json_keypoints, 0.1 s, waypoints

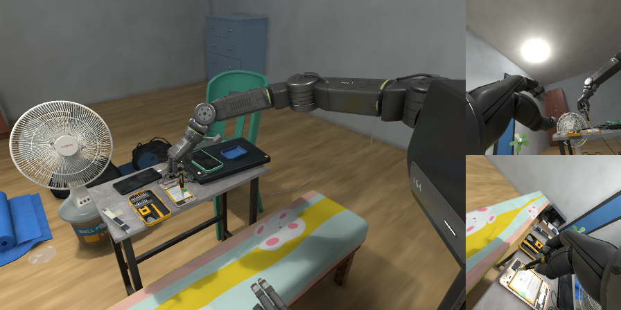R 669 -295 107, 8 0 -100, 71 70 5, 6, tips 11 29 104, 20 47 105, 6 49 104, -9 36 47, -18 35 42. L 399 81 110, 54 -82 -19, -42 -7 -90, 40, tips 13 -13 104, 20 -66 105, 5 -66 105, -9 -34 56, -18 -33 50. Camera 416 414 602, 11 -86 -50, -99 -13 0
{"right": {"points": [659.5, -295.0, 226.4, 659.5, -304.7, 106.0, 678.1, -286.2, 107.4], "thumb": [11.4, 29.2, 104.2], "index": [19.6, 47.4, 104.5], "middle": [5.7, 48.8, 103.9], "ring": [-8.8, 36.3, 47.0], "little": [-18.4, 35.2, 42.4]}, "left": {"points": [333.5, 178.9, 133.6, 385.9, 78.9, 83.0, 411.5, 83.0, 137.6], "thumb": [12.6, -12.9, 104.5], "index": [20.0, -66.1, 105.0], "middle": [5.0, -65.7, 105.4], "ring": [-8.5, -33.6, 55.6], "little": [-18.1, -33.0, 50.0]}}

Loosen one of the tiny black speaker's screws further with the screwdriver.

{"right": {"points": [656.9, -289.6, 226.9, 657.1, -296.2, 106.7, 675.7, -288.8, 108.0], "thumb": [12.7, 46.7, 97.9], "index": [17.8, 38.6, 100.5], "middle": [4.7, 40.2, 100.2], "ring": [-8.1, 34.8, 47.5], "little": [-18.1, 35.2, 42.4]}, "left": {"points": [333.5, 179.3, 133.5, 386.0, 79.4, 82.8, 411.6, 83.4, 137.3], "thumb": [12.7, -12.9, 104.5], "index": [20.0, -66.4, 105.5], "middle": [5.0, -65.8, 105.5], "ring": [-8.6, -34.0, 55.0], "little": [-17.9, -33.0, 50.0]}}
